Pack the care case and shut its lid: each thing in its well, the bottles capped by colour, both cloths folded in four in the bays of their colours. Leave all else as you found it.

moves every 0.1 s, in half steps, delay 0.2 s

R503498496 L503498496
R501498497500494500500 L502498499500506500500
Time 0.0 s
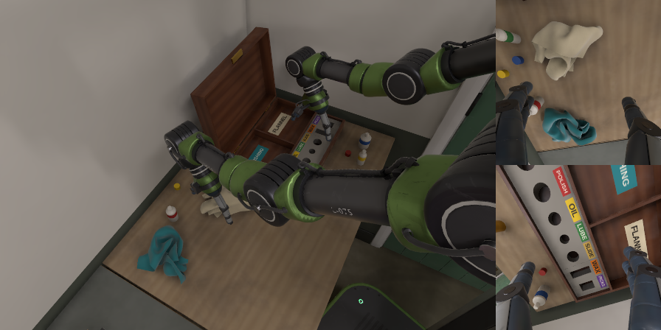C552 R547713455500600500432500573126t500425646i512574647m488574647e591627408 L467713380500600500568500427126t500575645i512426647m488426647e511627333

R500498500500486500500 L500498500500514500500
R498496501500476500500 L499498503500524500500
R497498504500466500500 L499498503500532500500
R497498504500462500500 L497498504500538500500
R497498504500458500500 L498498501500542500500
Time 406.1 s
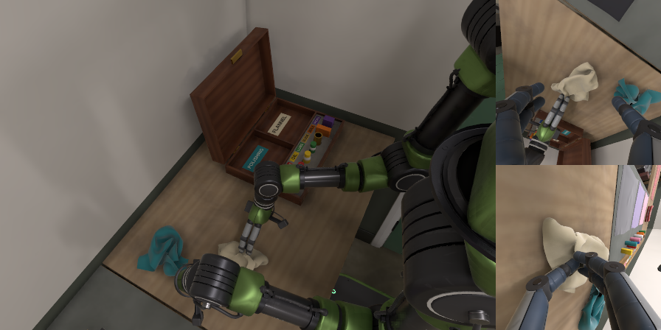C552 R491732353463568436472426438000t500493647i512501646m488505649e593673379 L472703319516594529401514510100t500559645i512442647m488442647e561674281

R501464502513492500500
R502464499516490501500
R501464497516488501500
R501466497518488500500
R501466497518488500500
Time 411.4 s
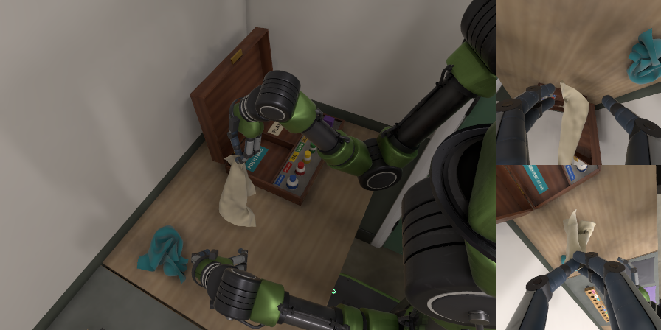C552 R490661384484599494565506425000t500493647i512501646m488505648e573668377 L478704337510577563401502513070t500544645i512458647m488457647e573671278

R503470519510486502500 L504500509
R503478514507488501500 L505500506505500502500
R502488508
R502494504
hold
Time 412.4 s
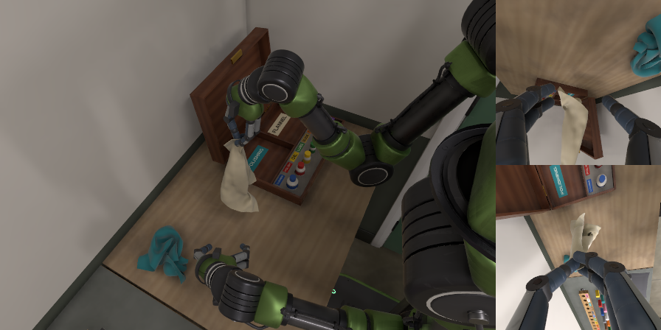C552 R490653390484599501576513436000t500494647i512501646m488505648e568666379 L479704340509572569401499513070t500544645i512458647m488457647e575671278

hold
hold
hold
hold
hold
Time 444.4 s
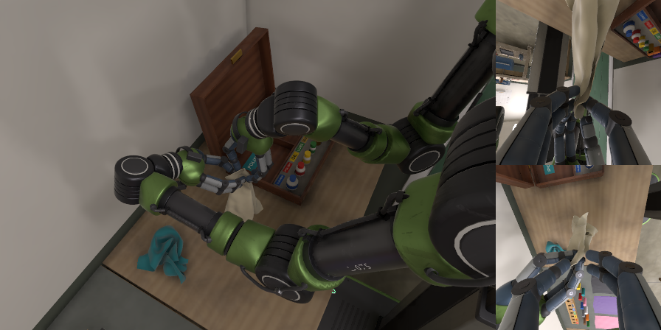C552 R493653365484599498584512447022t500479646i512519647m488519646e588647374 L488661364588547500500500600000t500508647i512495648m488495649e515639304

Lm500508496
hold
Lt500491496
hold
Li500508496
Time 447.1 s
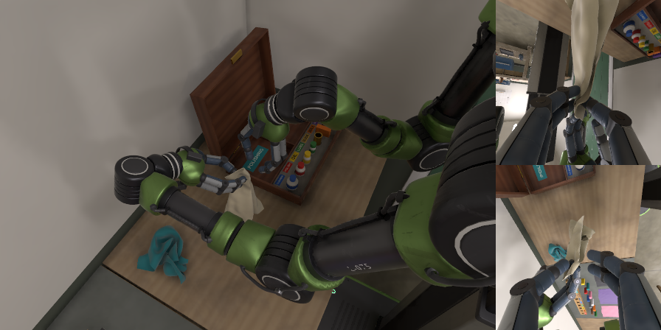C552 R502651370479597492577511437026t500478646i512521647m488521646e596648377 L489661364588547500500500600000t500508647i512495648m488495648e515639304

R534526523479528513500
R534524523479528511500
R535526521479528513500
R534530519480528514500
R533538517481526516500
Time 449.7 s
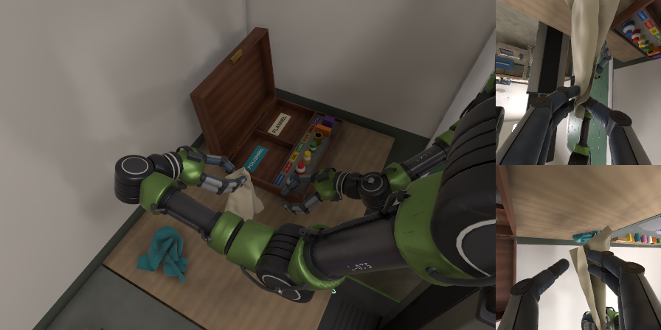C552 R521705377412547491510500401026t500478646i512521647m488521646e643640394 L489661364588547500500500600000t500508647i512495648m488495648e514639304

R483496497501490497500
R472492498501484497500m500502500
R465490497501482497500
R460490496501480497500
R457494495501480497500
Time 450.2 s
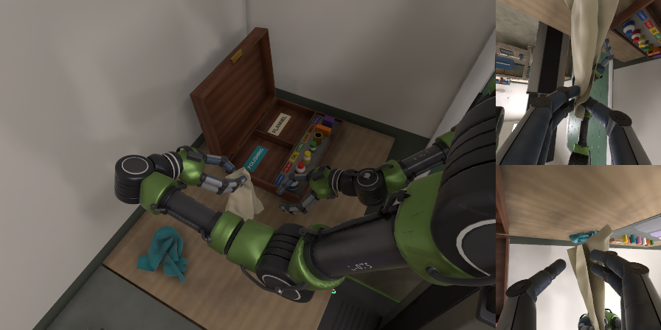C552 R518704377414548485517500401036t500473646i512526647m488526647e644641391 L489661364588547500500500600000t500508647i512495648m488495648e514639304

R460498496501484497500
R462506495502490499500
R464512491500494500500
R465518488
R469518487
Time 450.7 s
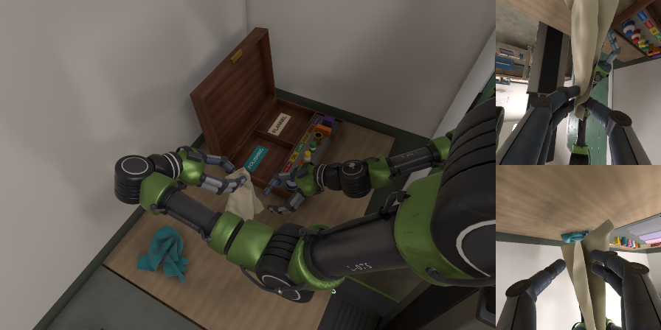C552 R509704376417550475529500404036t500473646i512526647m488526647e640643384 L489661364588547500500500600000t500508647i512495648m488495648e514639304

R471516487
R480512492
R486508494
hold
hold
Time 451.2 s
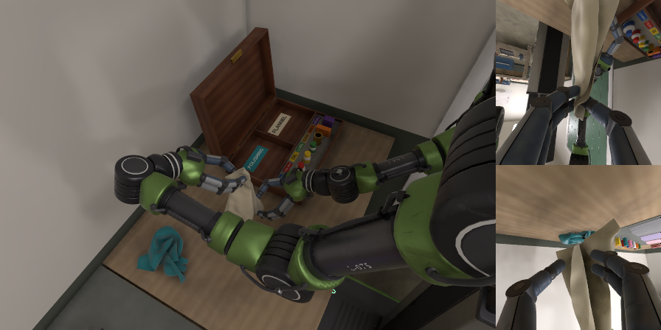C552 R502708374417549474529500404036t500473646i512526647m488526647e632646383 L488661364588547500500500600000t500508647i512495648m488495648e515639304

R500500500
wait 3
Rt500501500i500498500m500499500
Rt500506500i500494500m500495500
R499500498
Rt500506500i500494500m500495500
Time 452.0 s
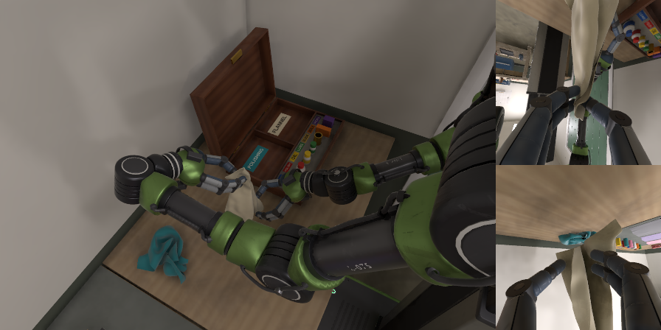C552 R501709374417549474529500404035t500473646i512525647m488525647e631646383 L489661364588547500500500600000t500508647i512495648m488495648e515639304

Rt500506500i500494500m500495500
Rt500506500i500494500m500495500
Rt500506500i500494500m500495500
Rt500506500i500494500m500495500
Rt500506500i500494500m500495500
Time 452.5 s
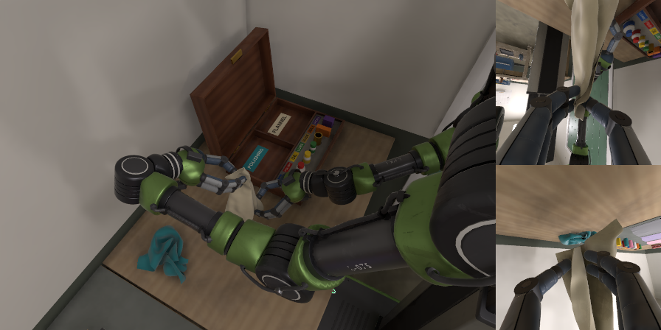C552 R501709373417549474529500404017t500483646i512516647m488518647e631646382 L488661364588547500500500600000t500508647i512495648m488495648e515639304

Rt500506500i500494500m500495500
Rt500506500i500494500m500495500
Rt500506500i500494500m500495500
Rt500506500i500493500m500495500
Rt500506500i500493499m500495500
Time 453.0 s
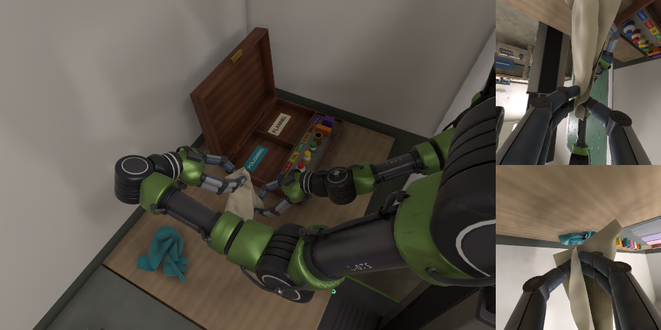C552 R501709373417549474529500404000t500492646i512507647m488511647e631646383 L489661364588547500500500600000t500508647i512495648m488495648e515639304

Rm500494500
Rt500503499i500495498m500494500
Rt500503498m500493499
Rt500508497i500492497m500496498
Rt500512495i500490496m500494497
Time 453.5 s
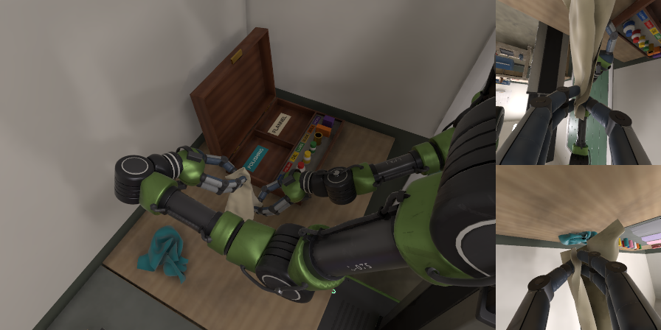C552 R501709374417549474529500404000t500494647i512506649m488506648e631646383 L489661364588547500500500600000t500508647i512495648m488495648e515639304

Rt500513494i500489495m500493496
hold
hold
hold
hold
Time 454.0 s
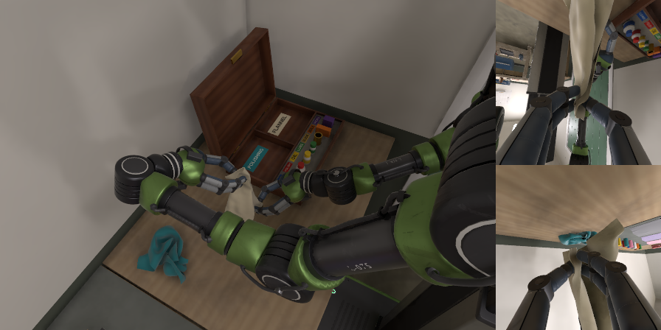C552 R501709374417549474529500404000t500495647i512506649m488506648e631646383 L489661364588547500500500600000t500508647i512495648m488495648e515639304

hold
hold
hold
hold
hold
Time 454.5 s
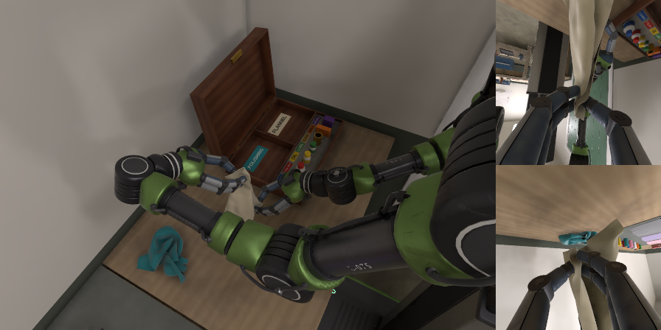C552 R501709373417549474529500404000t500495647i512506649m488506648e631646383 L489661364588547500500500600000t500508647i512495648m488495648e515639304

R502498499502500499500 L502498499500498500500
R503496501503498496500 L498498496498498501500
R504492503502498495500 L495496494499496503500
R505488506504496491500 L488496490499494507500
R505482511505494488500 L485494487498490510500
R509476513508492485500 L479496484497488513500
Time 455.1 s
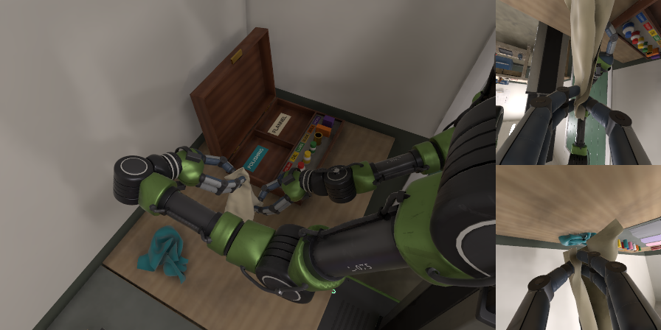C552 R501708374418551474530500405000t500495647i512506649m488506648e631646382 L488661364588548501499500600000t500508647i512495648m488495648e515639304

R510470515511492481500 L473496482496486513500
R511468517511492481500 L472498480496486513500
R511468517511490481500 L472500480496486513500
R511468517509490482500 L475502481497486513500
R512464514509490482500 L473504482497488513500
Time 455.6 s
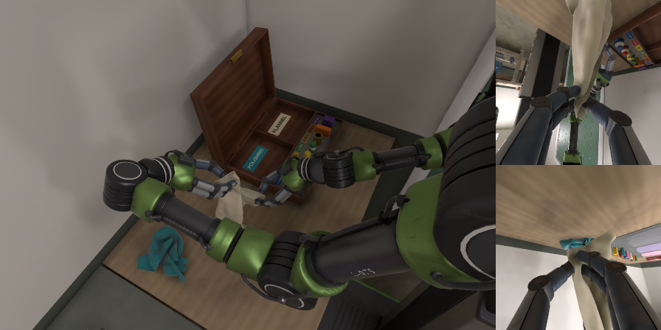C552 R503703377427563474535502407000t500495647i512505648m488506648e633645381 L482661361582556508488502599000t500508647i512495648m488495648e515640301

R513460516510490479500 L472506480498486514500
R511456517512490479500 L472508480496486515500
R508454516510490479500 L475510481496486515500
R507454514511490481500 L476512483496486513500
R506454513511490481500 L477516485496486515500
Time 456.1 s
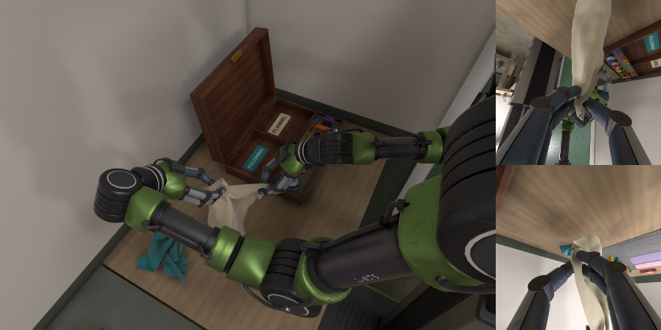C552 R505695381439575474543503410000t500495647i512505648m488506648e633645379 L476662357575564515478503598000t500508647i512495648m488495648e516641299

R504450512510490479500 L478518487496486515500
R503450510510490479500 L479516488496486515500
R500452509510490479500 L481514489496486513500
R499456507511492481500 L485514492496486513500
R498456505509492482500 L487514493496486513500
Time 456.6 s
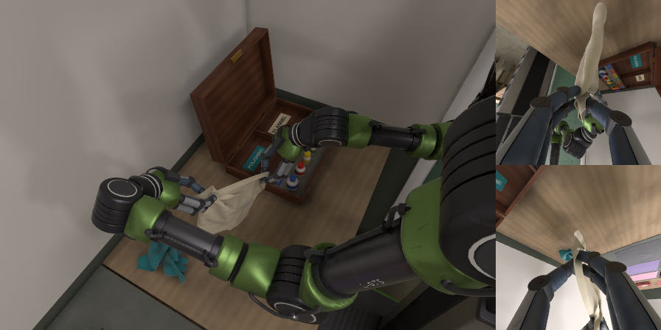C552 R506685384453585475550503413000t500495647i512505648m488506648e628647378 L470666354566572521467502595000t500508647i512495648m488495648e518642296

R496454502511490481500 L488514495496486515500
R494452501510490479500 L489512496496486515500
R492458502511490481500 L491512496496486515500
R494464501507492483500 L492508497497488513500
R496474500505494488500 L495506498498490510500
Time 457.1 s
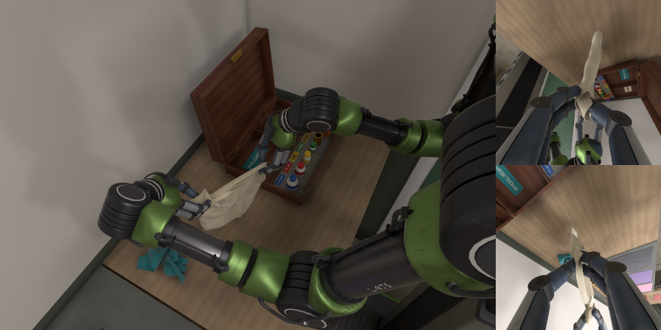C552 R505675385467592479556501417000t500495647i512505648m488506648e617649379 L467670354556579525458501591000t500508647i512495648m488495648e522644294

R500482500
hold
R504496500502500499500
hold
hold
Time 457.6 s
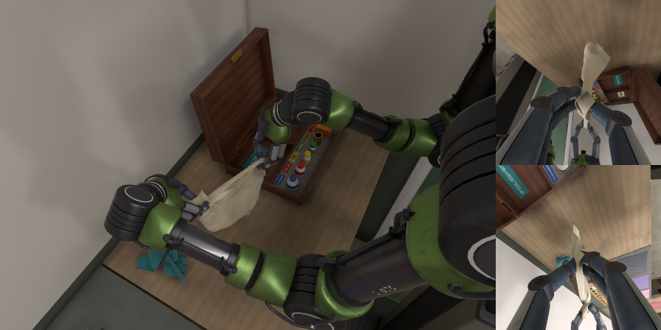C552 R504671385474595481559500419000t500495647i512505648m488506648e609649379 L466671354551582527453500588000t500508647i512495648m488495648e525645293

hold
hold
hold
hold
hold
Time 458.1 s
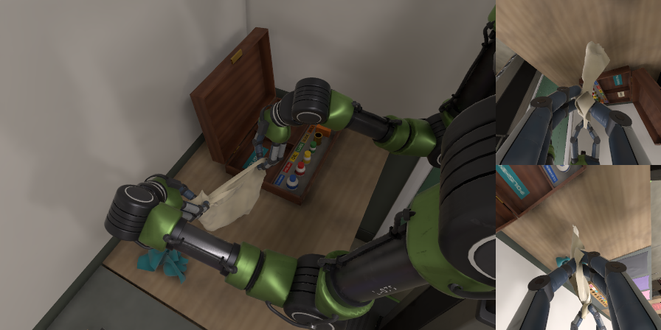C552 R504671384475595482559500419000t500495647i512505648m488506648e609649379 L466671354551582527453500588000t500508647i512495648m488495648e525645293

hold
hold
hold
hold
hold
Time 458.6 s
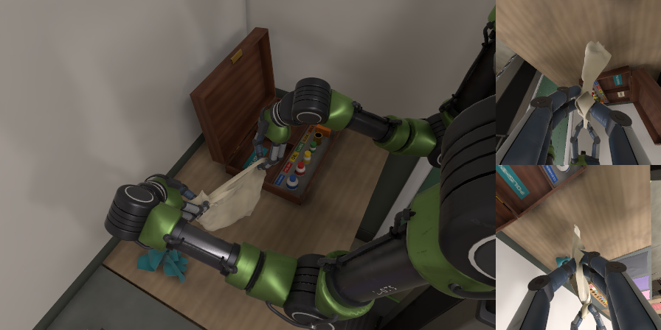C552 R504671384475595482559500419000t500495647i512505648m488506648e609649379 L466671354551582527453500588000t500508647i512495648m488495648e525645293

hold
hold
hold
hold
hold
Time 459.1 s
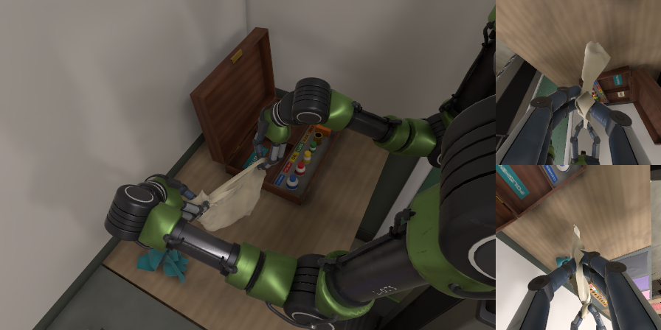C552 R504671384475595482559500419000t500495647i512505648m488506648e609649379 L466671354551582527453500588000t500508647i512495648m488495648e525645293

hold
hold
hold
hold
R500500500 L505498502
R496500497 L506498504
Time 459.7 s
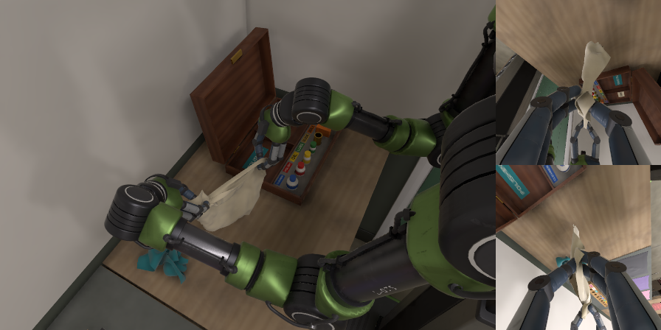C552 R504671384475595482559500419000t500495647i512505648m488506648e609649379 L466671354551582527453500588000t500508647i512495648m488495648e525645293

L506498504
R498498496 L505498502
hold
hold
hold
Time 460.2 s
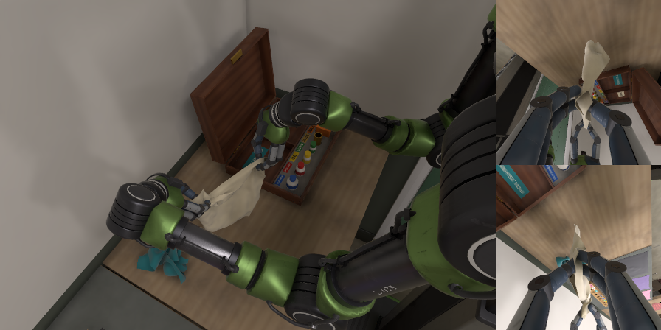C552 R503671384475595482559500419000t500495647i512505648m488506648e608649379 L467671354550582527453500588000t500508647i512495648m488495648e525645293

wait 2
R503500501
R503508501e498508501 L502508499e498508501
R503524501e498524501 L502524499e498524501
R502542499e498540501 L502542499e498540501
R502552499e500550500 L503550501e498550501
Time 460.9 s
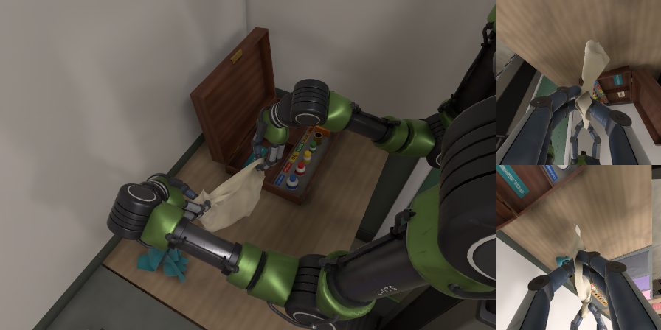C552 R503671384475595482559500419000t500495647i512505648m488506648e608649379 L467672354550582527453500588000t500508647i512495648m488495648e526645293

R502550499e497552499 L503548501e498552501
R503538501e497544499 L502538499e498544501
L502520499
hold
R504500498
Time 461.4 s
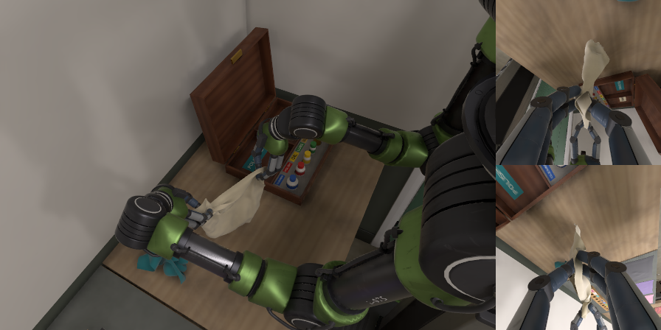C552 R503682384475595482559500419000t500495647i512505648m488506648e608659379 L467682354550582527453500588000t500508647i512495648m488495648e526655293

hold
hold
hold
hold
hold
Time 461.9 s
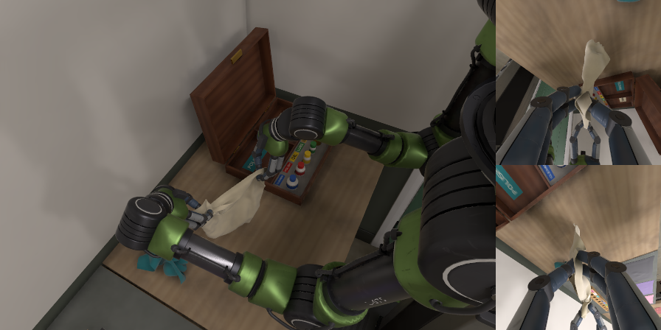C552 R503682384475595482559500419000t500495647i512505648m488506648e608660379 L467683354550582527453500588000t500508647i512495648m488495648e525656293

hold
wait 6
R501500506 L500500504
R497502513 L498502510
R495504521 L496502518
R494504528 L493504526
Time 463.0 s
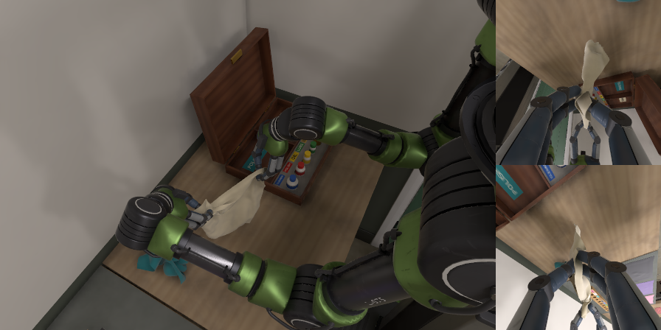C552 R503682384475595482559500419000t500495647i512505648m488506648e608660379 L467683354550582527453500588000t500508647i512495648m488495648e525656293

R493506535 L489504532499500503500
R491506540 L487506538
R490508543500500500500 L488506539
R489508541 L488508539499498503500
R496514533 L495514530
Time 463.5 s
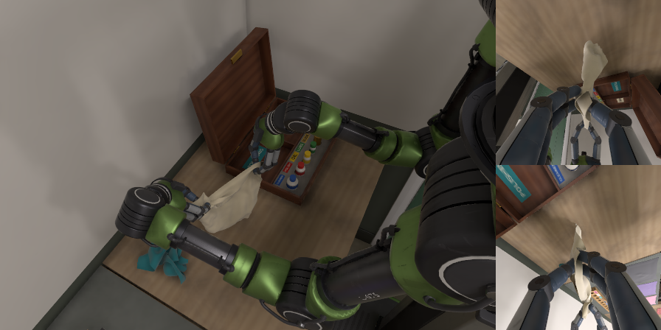C552 R501684391475595482559500419000t500495647i512505648m488506648e606660379 L464684361550582527453500588000t500508647i512495648m488495648e523655296

R501518520500500500500 L501518520499498503500
R511522504502500499500 L508522503
R517524489 L514524488499498503500
R521526480502500499500 L519528479
R522528478501498497500 L521528476497498504500
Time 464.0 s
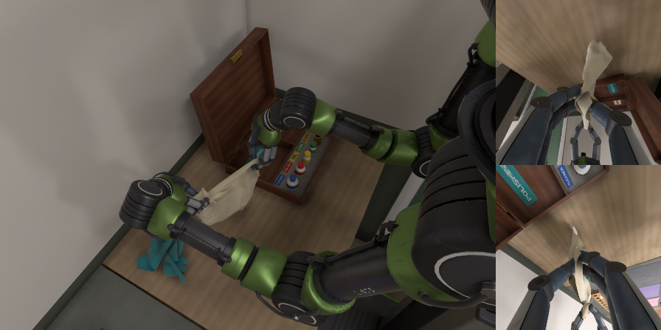C552 R500687397475595482559500419000t500495647i512505648m488506648e605660379 L463687366549583527452500588000t500508647i512495648m488495648e521654298

R523530475 L523530475
R524532472501498497500 L525532474
R524532472 L525532474499500503500
R523530475502500499500 L523530475
R525532474502500499500 L525530474497498504500
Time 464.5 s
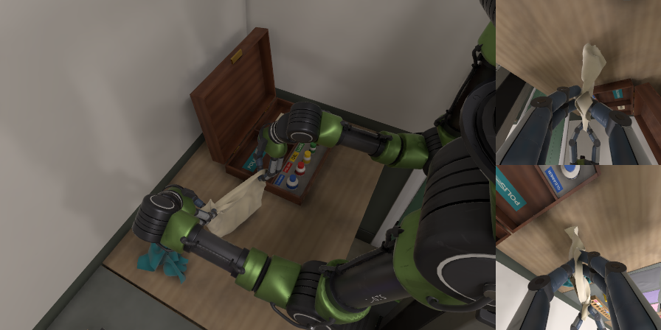C552 R505694391477596483560500420000t500495647i512505648m488506648e611660379 L468695361547584526451500587000t500508647i512495648m488495648e527656295

R526532471502500499500 L527532473497498504500
R524532472501500497500 L527532473
R525530474501500497500 L523530475499498503500
R523532475501498497500 L523532475
R526534476 L524532472499498503500
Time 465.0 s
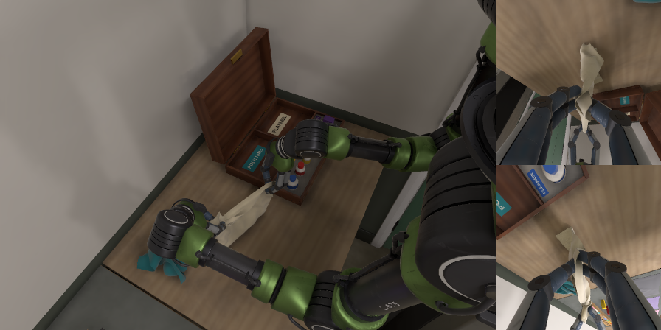C552 R509702385479596484559500420000t500495647i512505648m488506648e617660379 L473702355545586526450500587000t500508647i512495648m488495648e535658291

R525532474502498499500 L524532472
R524528477502500499500 L523530475499498503500
R522528478 L522530478499500503500
R522528478501500497500 L522528478497500504500
R523530475 L523530475
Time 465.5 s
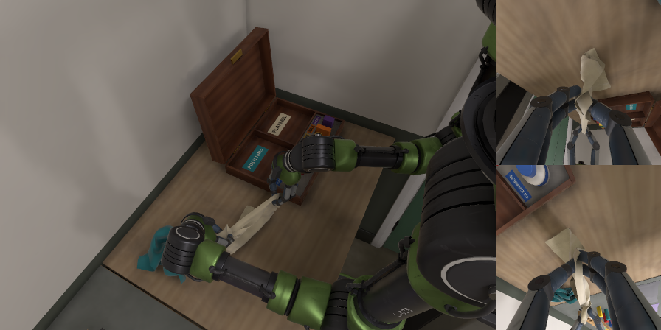C552 R514709380480597485560500420000t500495647i512505648m488506648e622659380 L478709350544586526449500586000t500508647i512495648m488495648e542660288

R524532472503498496500 L524532472497498504500
R524532472 L524532472
R525530474 L523530475499498503500
R525532474502500499500 L523532475499498503500
R527534473501500497500 L524534472
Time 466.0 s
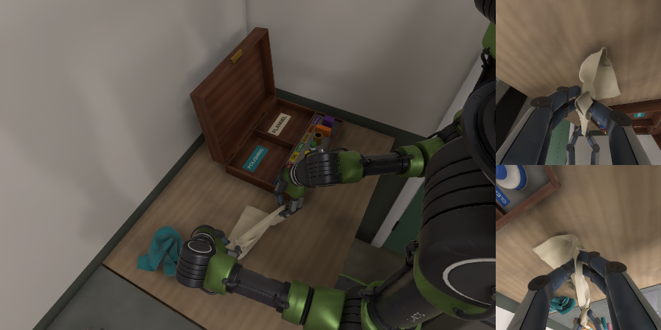C552 R519716375482597486561500421000t500495647i512505648m488506648e624659382 L483716344542587525449500586000t500508647i512495648m488495648e548660285

R525534474 L524532472497498504500
R522528478 L521528476
R515518486502498499500 L514518484
R510508493
L503502496
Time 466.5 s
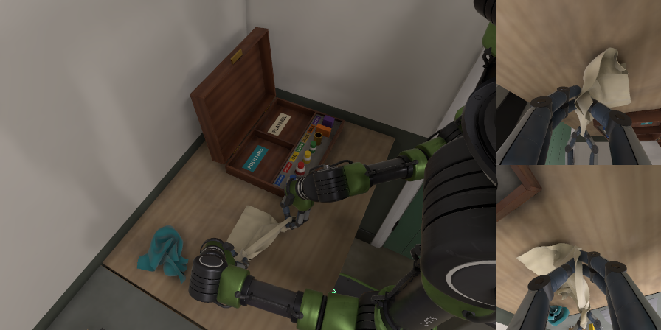C552 R524723369483598487561500420000t500495647i512505648m488506648e626658384 L487723339540588525448500585000t500508647i512495648m488495648e554660283

hold
hold
R511510490 L511510490
R517524480499500498500 L519522479499500503500
R523532475501500497500 L525530474
R523530475 L523530475497498504500
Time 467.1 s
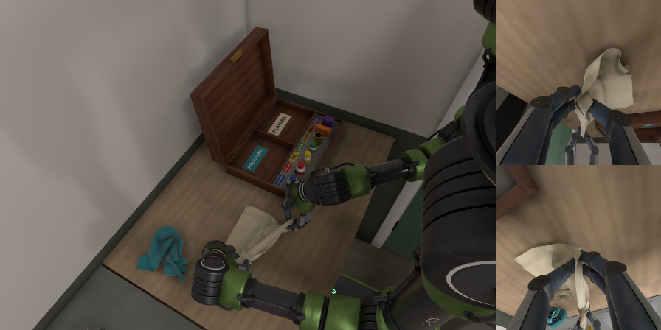C552 R524724368484598488561500421000t500495647i512505648m488506648e627658384 L488724338540588524448500585000t500508647i512495648m488495648e555660282

R522528478 L521528476
R522528478502500499500 L520528477499498503500
R523530475 L523530475499498503500
R525532474501498497500 L525532474
R526526471 L526526471
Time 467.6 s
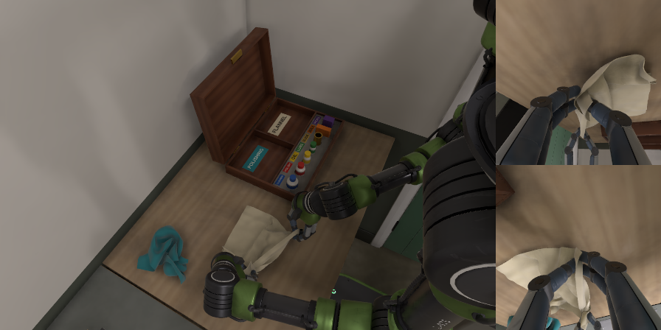C552 R529730363485598488561500421000t500495647i512505648m488506648e626658387 L493731333538589524447500585000t500508647i512495648m488495648e561660281

R526516471 L526518471499500503500
R526510471 L524512472
R523508475 L523508475
R521506479 L519508479
R515504486 L514506484
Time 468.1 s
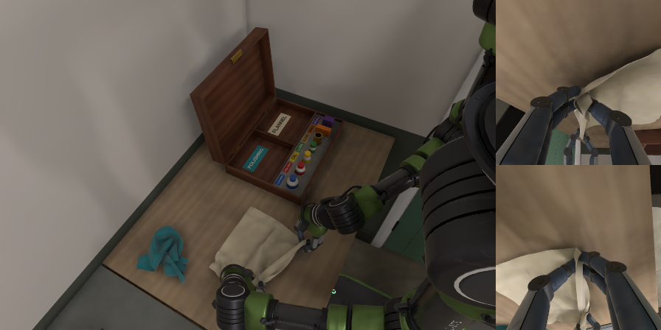C552 R534736357486598489562500421000t500495647i512505648m488506648e626658389 L498736327537590524447499585000t500508647i512495648m488495648e566659280

R509502491500500500500
hold
hold
hold
Rt500511495
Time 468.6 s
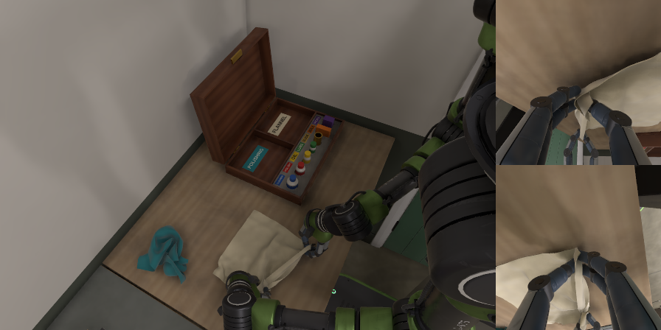C552 R537737354486598489562500421000t500495647i512505648m488506648e625658390 L501737324536590524447499585000t500508647i512495648m488495648e569658280

Rt500505496i500496497m500497497 Lt500495497i500504497m500504497
Rt500493498i500506498m500506498 Lt500505498i500493498m500493498
Rt500486499i500513499m500512499 Lt500512499i500487499m500487499
Rt500485500i500514500m500513500 Lt500513500i500486500m500486500
Rm500509501 Lt500509500i500490500
R502500499t500496500i500505500m500504500 Lt500503500m500496500
Ri500501500m500501500
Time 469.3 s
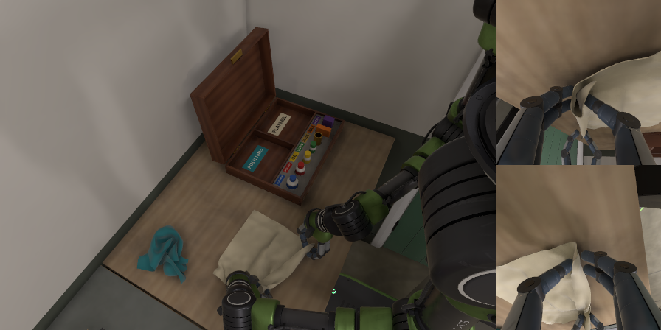C552 R537737354486598489562500421015t500484645i512515647m488516646e625658390 L500737324536590523447500585015t500517645i512485647m488485647e569658280

hold
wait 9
R504500496 L504500494
R509500491 L505502488
R516502487 L511502481
R523502484 L515502477
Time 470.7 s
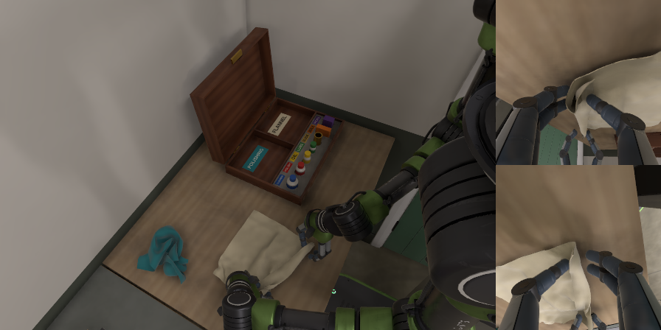C552 R537737354486598489562500421023t500480646i512519647m488519646e625658391 L501737324536590523447500585022t500520645i512480647m488481647e569658280

R528502479 L519502470
R530500476 L520500468
R529490481 L516488470
R524476486 L512476474
R521466489 L509466478
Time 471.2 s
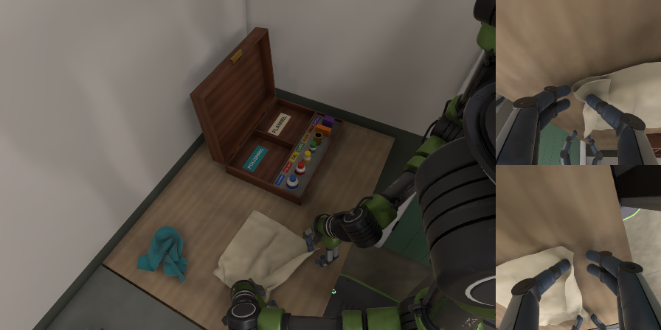C552 R541737350486598489562500421023t500480646i512519647m488519646e625657393 L503738319536590524446499584022t500520645i512480647m488481647e573658281

R518462491 L508464480
R512462496501500497500 L502460486498502501500
R504460500503502496500 L496458493497502504500
R497460504 L493458499496504506500
R494458505503502496500 L490458503495504507500
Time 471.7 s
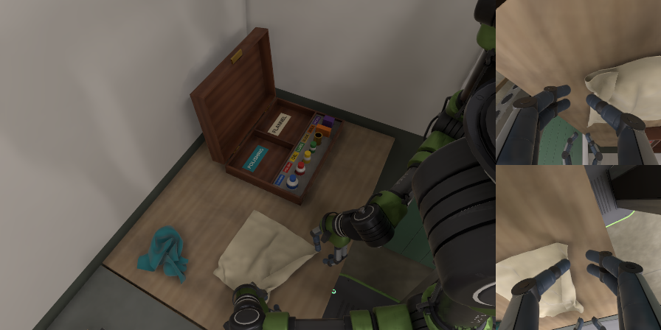C552 R546730348487598489562500421023t500480646i512519647m488519646e626656397 L505730314536590523447499585022t500520645i512480647m488481647e577657282

R495460507503502496500 L489460505495506507500
R495458507503502496500 L488460504495504507500
R494460510503502496500 L488458504495504507500
R494460510503504496500 L488458504495504507500
R495464507503502496500 L488462504496504506500
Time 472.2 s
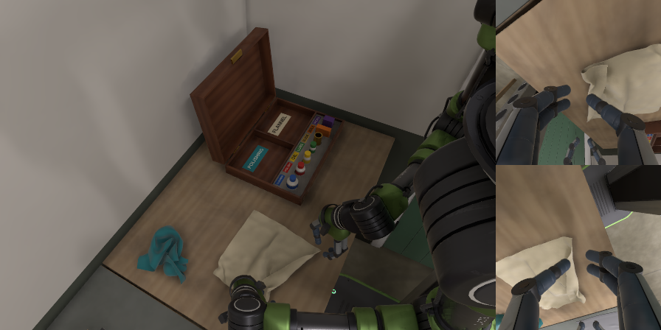C552 R545722349489599491561500420023t500480646i512519647m488519646e627657396 L503722314532593519449500586022t500520645i512480647m488481647e578656281

R496466506503502496500 L490468503496504506500
R497474504 L492474502498504505500
R497480504 L495480503
R498490501502500499500 L498488501499502503500
hold
